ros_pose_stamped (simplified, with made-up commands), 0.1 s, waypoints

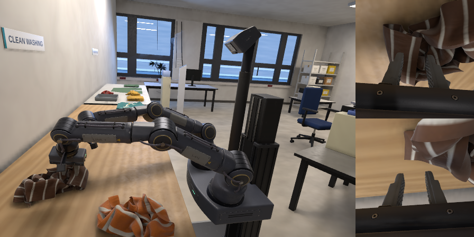R 786 -38 865, 57 -3 -82, 5 100 0, 32. L 702 91 876, 12 -40 -91, 99 1 12, 34. Base. Camera 455 839 1318, -21 -94 -28, -98 19 7
right_pose: {position: {x: 0.7863, y: -0.0378, z: 0.8652}, orientation: {x: 0.024, y: 0.954, z: -0.006, w: 0.300}}
right_gripper: {position: 0.0319}
left_pose: {position: {x: 0.7025, y: 0.0906, z: 0.8758}, orientation: {x: 0.697, y: 0.684, z: -0.101, w: 0.189}}
left_gripper: {position: 0.0344}
base: {forward: 0.0000, left: 0.0000, turn_left: 0.000}

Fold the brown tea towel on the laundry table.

right_pose: {position: {x: 0.7894, y: -0.0366, z: 0.8514}, orientation: {x: 0.023, y: 0.955, z: -0.007, w: 0.297}}
left_pose: {position: {x: 0.7037, y: 0.0863, z: 0.8648}, orientation: {x: 0.693, y: 0.689, z: -0.103, w: 0.188}}
left_gripper: {position: 0.0374}
base: {forward: -0.0001, left: 0.0006, turn_left: 0.000}
